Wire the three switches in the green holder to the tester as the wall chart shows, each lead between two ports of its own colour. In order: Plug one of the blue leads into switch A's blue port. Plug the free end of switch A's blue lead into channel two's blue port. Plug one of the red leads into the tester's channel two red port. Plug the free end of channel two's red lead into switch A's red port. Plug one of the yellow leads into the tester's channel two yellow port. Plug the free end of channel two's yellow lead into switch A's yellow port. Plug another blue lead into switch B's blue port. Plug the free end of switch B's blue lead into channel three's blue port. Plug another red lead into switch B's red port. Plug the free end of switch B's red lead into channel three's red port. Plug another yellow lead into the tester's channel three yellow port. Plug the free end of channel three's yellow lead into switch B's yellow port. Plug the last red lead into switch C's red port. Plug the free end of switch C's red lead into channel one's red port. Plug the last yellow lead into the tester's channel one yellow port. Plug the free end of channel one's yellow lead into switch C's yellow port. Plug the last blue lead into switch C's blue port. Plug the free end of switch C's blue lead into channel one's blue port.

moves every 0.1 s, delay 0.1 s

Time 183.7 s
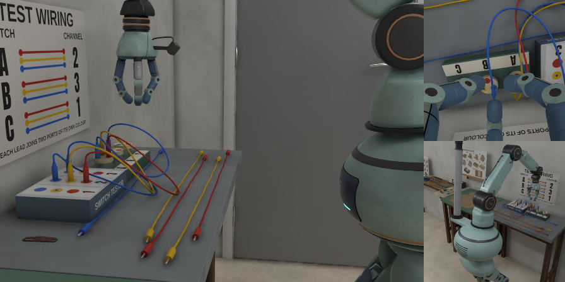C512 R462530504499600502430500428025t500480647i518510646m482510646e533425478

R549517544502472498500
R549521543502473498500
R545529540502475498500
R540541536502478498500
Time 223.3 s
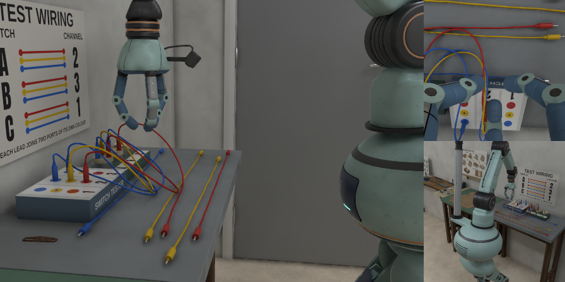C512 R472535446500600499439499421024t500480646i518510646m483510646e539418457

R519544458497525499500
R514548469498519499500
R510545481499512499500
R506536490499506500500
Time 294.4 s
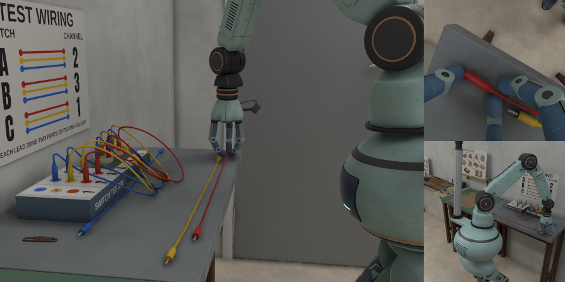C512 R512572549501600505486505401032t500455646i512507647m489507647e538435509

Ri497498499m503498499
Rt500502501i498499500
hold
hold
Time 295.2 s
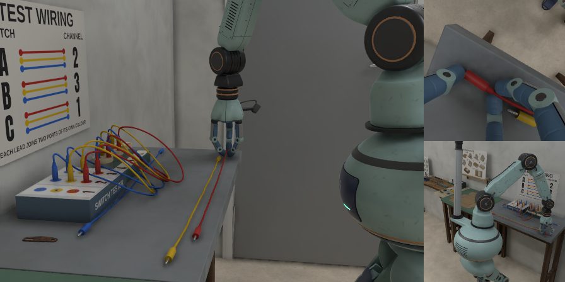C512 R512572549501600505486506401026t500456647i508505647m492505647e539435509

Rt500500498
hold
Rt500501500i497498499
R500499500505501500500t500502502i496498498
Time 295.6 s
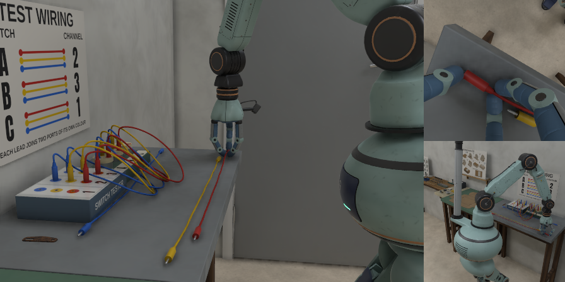C512 R512572548501600505486505401026t500455645i508505647m492505647e538435509

R501499499512501498500t500503503i497498498
R500498498515500498500t500503503i499499499
R498498498514499498500t500501501
R498499498512500498500t500498500
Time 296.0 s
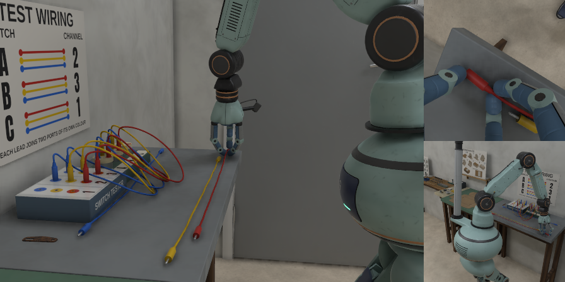C512 R512571548503598521486522403024t500458648i507504647m492504647e537433505

R499499499511500498500t500497499i499500500
R500499499513500498500t500498499
R500499499516500498500
R500499498520500498500
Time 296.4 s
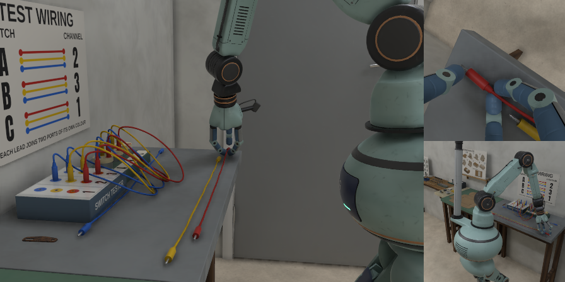C512 R512571548506592539487539409026t500455647i508504647m492504647e534433501

R499498498526500497500
R497498498530500496500
R497499497532500496500
R499501497530500496500
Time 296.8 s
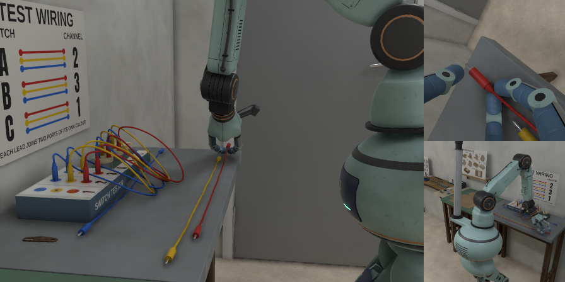C512 R512570548510571570490571430026t500455647i508504647m492504647e524439494

R500501498519500498500
R500500500
hold
hold
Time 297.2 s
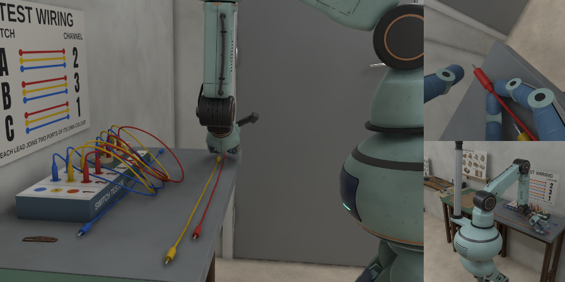C512 R511569548511553584492585448026t500455647i508504647m492504647e515450489

hold
hold
Ri499500499
hold
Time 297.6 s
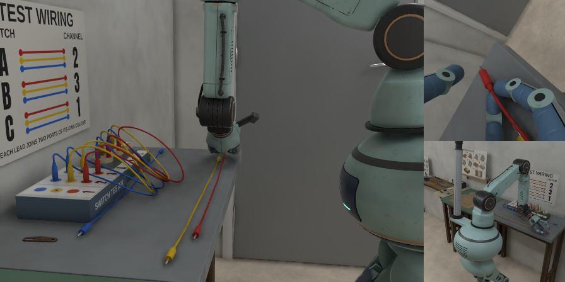C512 R512569548512553584492585448025t500455647i507504647m492504647e515450489

hold
hold
Rt500513500
Rt500512503
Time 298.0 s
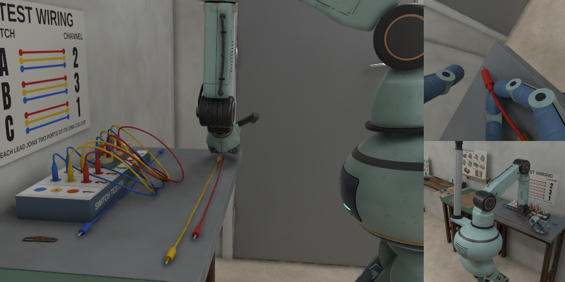C512 R512569548512553584492585448025t500455647i507504646m492504647e515450489

Rt500512502
Rt500513501
Rt500517498
Rt500517497
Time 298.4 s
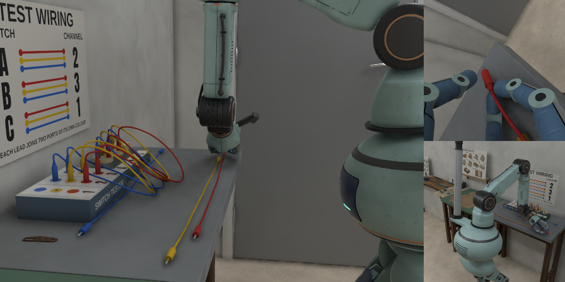C512 R512569548512553584492585448013t500473649i507504646m492504647e515450489

Rt500511498
hold
hold
hold
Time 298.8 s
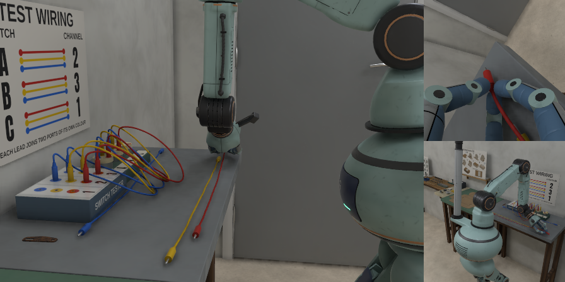C512 R512569548512553584492585448004t500486647i507504646m492504647e515450489

R500488501497499499500t500506500i496498500m504498500
R499474501493497499500
R496460499489494499500t500502499i499499499m502499499
R492452497485492499500t500507496i492495495m509495495
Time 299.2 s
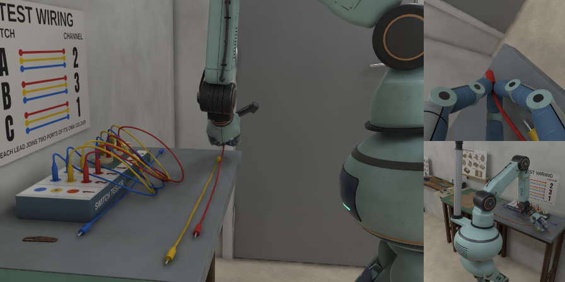C512 R511562548510559581495581442002t500489648i506504648m493504648e519443489

R487449496482491499500t500511495i487492492m514492492
R483450495480491498500t500512495i485491491m515491491
R478454494479490498500t500510495i487492492m513492492
R471460494480490499500t500507497i491494495m508495495
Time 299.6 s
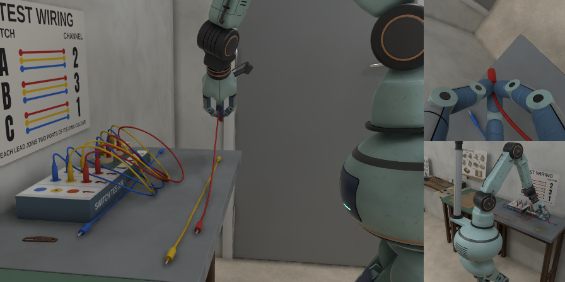C512 R505541546502578563506563422000t500490647i506504647m495503647e541420484

R466465494481491499500
R458469490480490498500
R447474485479489498500
R436483479479490499500
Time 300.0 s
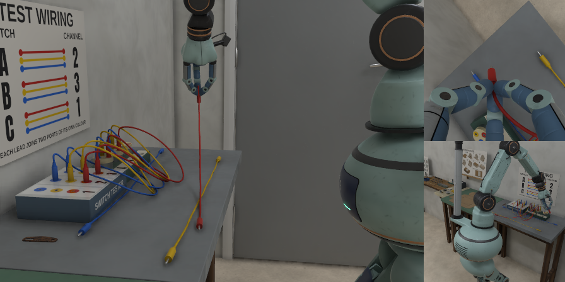C512 R489527541496592539519539410000t500490647i506504648m495503647e550414481

R429493475480491499500
R429505476483491499500
R433517479485492500500
R447528484487494500500
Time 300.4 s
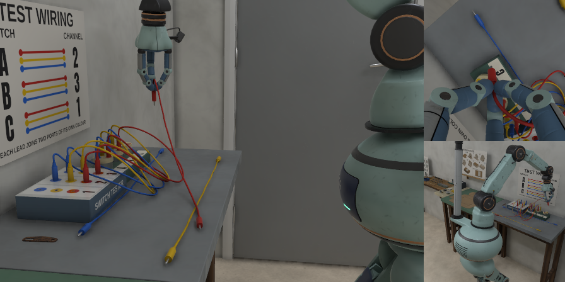C512 R460525531495599513532514406000t500490647i506504648m495503647e536424487

R467538488491496500500
R485540492495498500500
R495533496
R499521498
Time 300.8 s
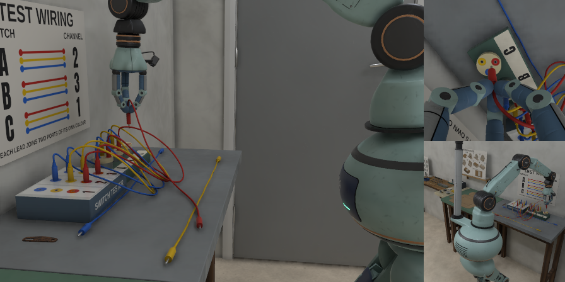C512 R447540526495600501537503407000t500490647i506504648m495503647e523440491

R500509499
hold
hold
hold
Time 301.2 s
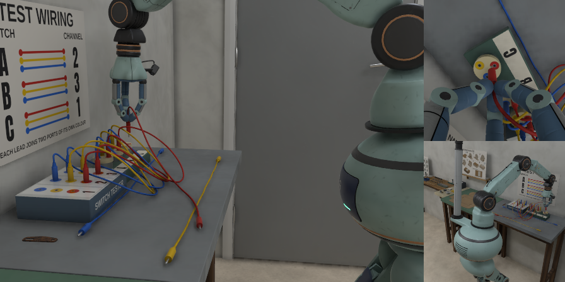C512 R447544526495600501537503407000t500490647i506504648m495503647e521442492

R501504497
R501507495
R500506497
R500505500
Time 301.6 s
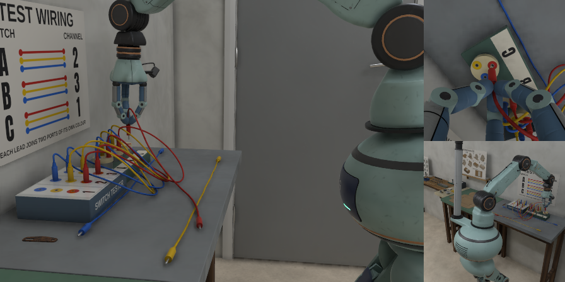C512 R448545525495600501537503407000t500490647i506504648m495503647e521442492

hold
hold
hold
hold
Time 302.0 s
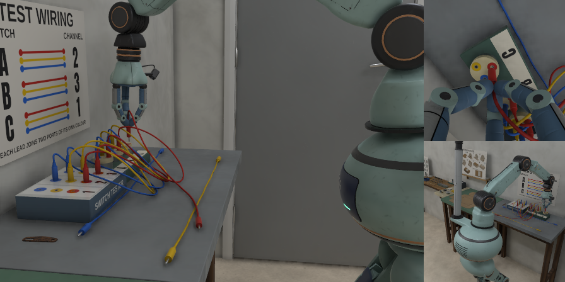C512 R448546525495600501537503407000t500490647i506504648m495503647e521443492

R499501498
R499502497
R499503498
R499503499
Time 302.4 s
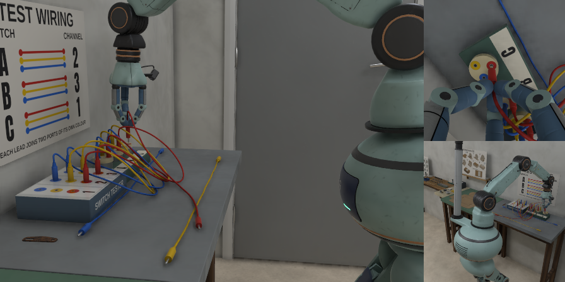C512 R447547524495600501537503407000t500490647i506504647m495503647e520443491

R499502500
R499502501
R500503502
R500504502
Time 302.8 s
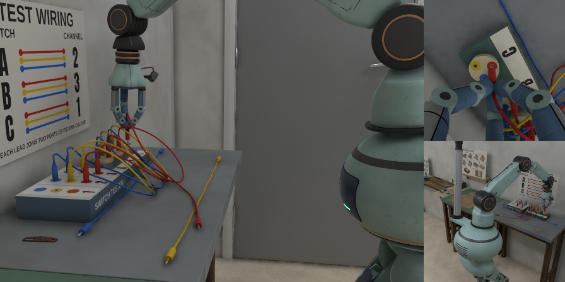C512 R447548524495600501537503407000t500490647i506504647m495503647e520444492

R499504503
R499504503
R499506503
R499508502
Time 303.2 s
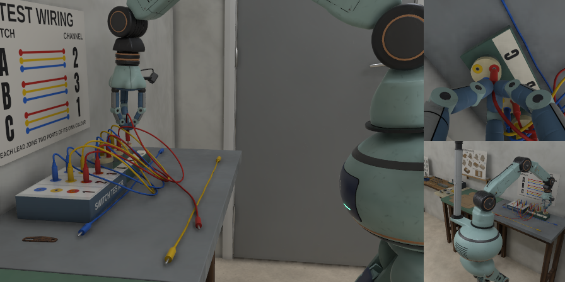C512 R447549525494600501537503407000t500490647i506504647m495503647e519445492

R499510501
R500512501
R501512500t500508496i490493494m509494494
Ri488492493m511493493
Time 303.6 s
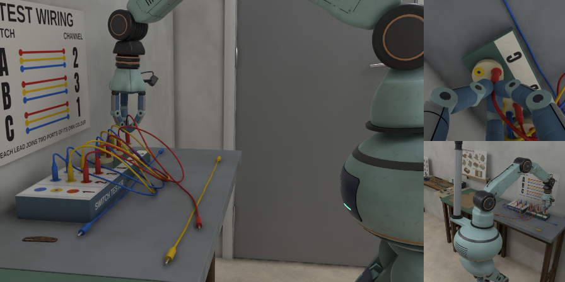C512 R447551526494600501537504407000t500490647i506504647m495503647e519446493

Rt500509495i487492492m512493493
Rt500510495i486491492m513492493
Rt500511494i485491491m514492491
hold
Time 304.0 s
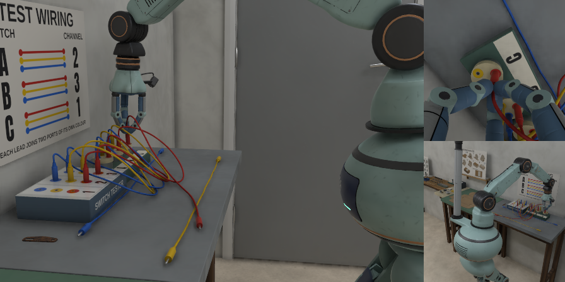C512 R447552526494600501537504407000t500490647i506504647m495503647e519447493

hold
R499501500500500500500
hold
Rt500510495i487492492m512493492
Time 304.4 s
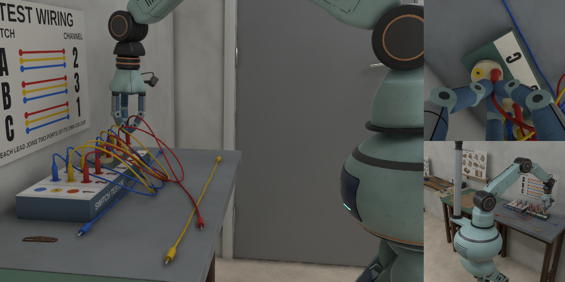C512 R447551526494600501537504407000t500490647i506504647m496503647e519446493

Rt500507497i491494495m508495495
hold
R500500500
hold
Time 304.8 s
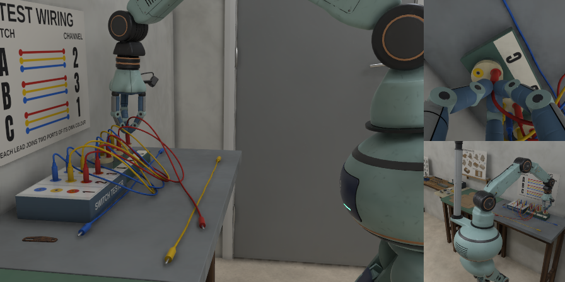C512 R447551526494600501537504407000t500489647i506504647m495503647e519446493

hold
hold
R500500500
hold
hold
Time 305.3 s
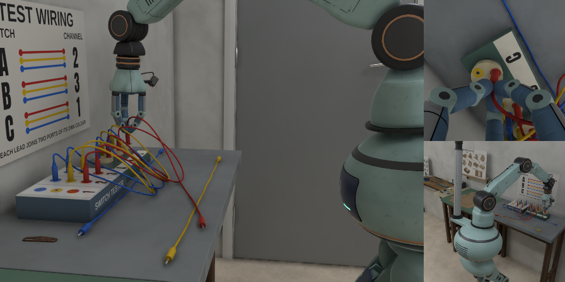C512 R447551526494600501537504407000t500489647i506504647m495503647e519446493

hold
R500501500
R500504500t500503497i496497496m503498497
R500507500t500496499i504502499m494503499
R500507500t500492500i510506500m489507500
Rt500491500i512506500m488507500
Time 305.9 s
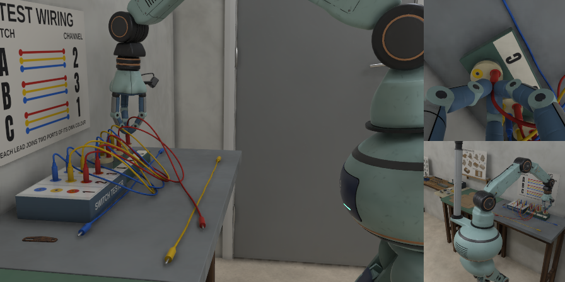C512 R447552526494600502537504407004t500487646i507505646m493504646e519446493

Rm491505501
Ri504502500
Rt500499500
Rt500501500
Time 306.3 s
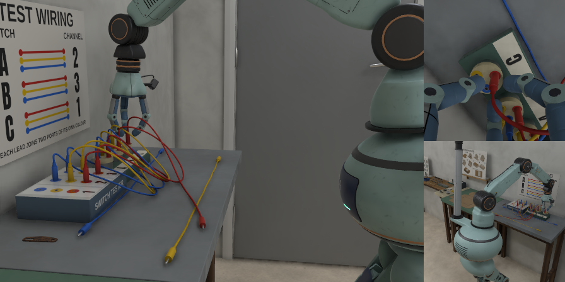C512 R447553526494600501537504407024t500480646i517510646m483510646e518447493

R500499500t500501500
R500498500
R500493500
R500487500
R501476498500501500500
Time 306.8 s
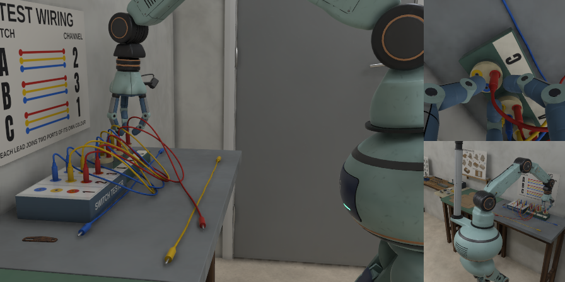C512 R447552526494600501537503407024t500480646i517510646m483510647e519446493

R504465494499503499500
R510457483499509499500
R515456471499515499500
R521466457498521498500
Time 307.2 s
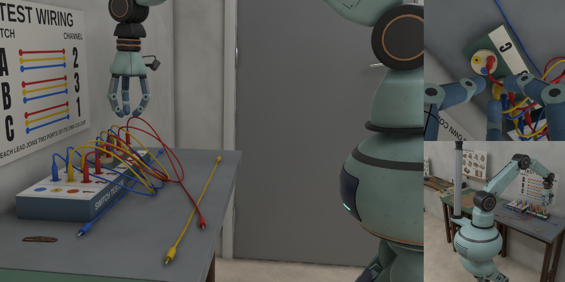C512 R449538523494600501531503405024t500480646i517510646m483510647e524438489

R526482448497525497500
R528494444497526497500
R529500442498525497500
R530503442498524497500
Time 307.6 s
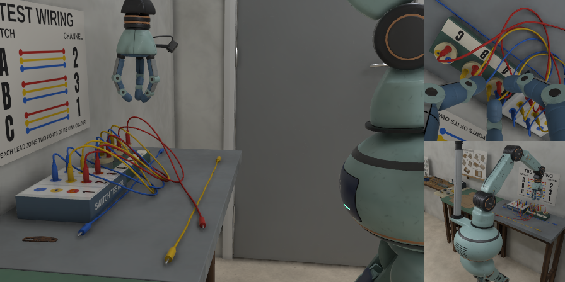C512 R459528502497600500497500400024t500480646i517510646m483510647e534424478

R532505442497524498500
R532508443497523498500
R530510444497522497500
R529512445497522497500
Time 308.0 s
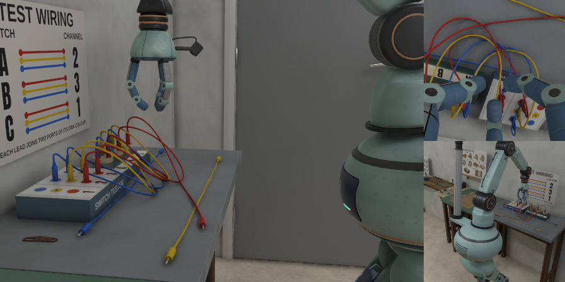C512 R471530480499600498466498406024t500480646i517510646m483510647e543416469

R530515445497521498500
R529519445498520498500
R527524445498519498500
R524534450498517499500
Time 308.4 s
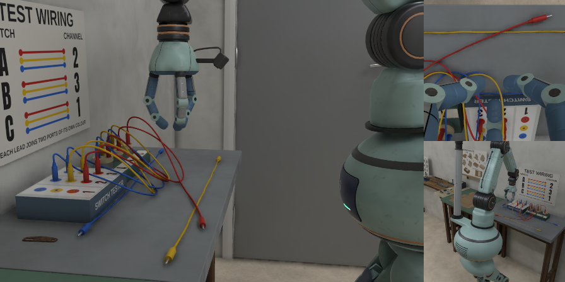C512 R485536453501600495435497424024t500480646i517510646m483510647e547413461

R520543458498514499500
R514547471498510499500
R508545483498506499500
R504536491499504500500
